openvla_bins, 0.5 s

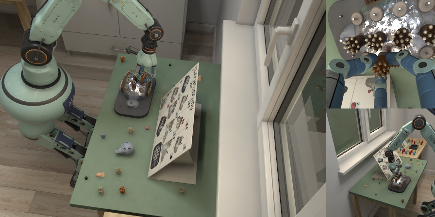R -94 -139 1512, -21 73 65, 75 -31 59, 13, tips 0 -13 146, 14 9 147, -12 8 146. Base. Camera 1210, 2 -63 -78

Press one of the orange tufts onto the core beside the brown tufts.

129 130 127 140 135 123 0 128 128 128 128 128 128 128 128 128 128 128 128
